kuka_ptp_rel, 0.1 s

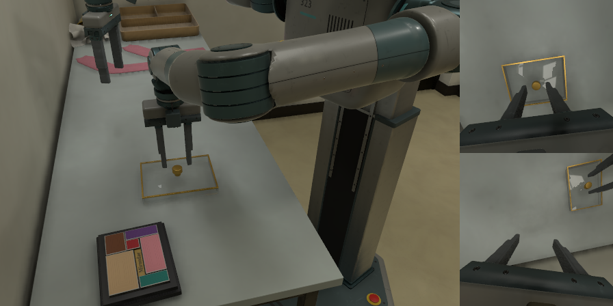R joints 77 79 -66 122 -86 101 -92, 446 -456 1014, -1 0 -100, 71 70 0, 90. L joints 91 -8 -106 100 -92 75 -8, 428 -170 868, 0 1 -100, -90 43 0, 50. Torso joints 708. Base. Camera 820 553 1465, -50 -64 -58, -79 61 0

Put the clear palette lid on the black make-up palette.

L: PTP_REL {A1 -0.51, A2 -0.17, A3 -0.42, A4 -0.48, A5 -0.38, A6 -0.24, A7 -0.15}
L: GRIP(37.5)
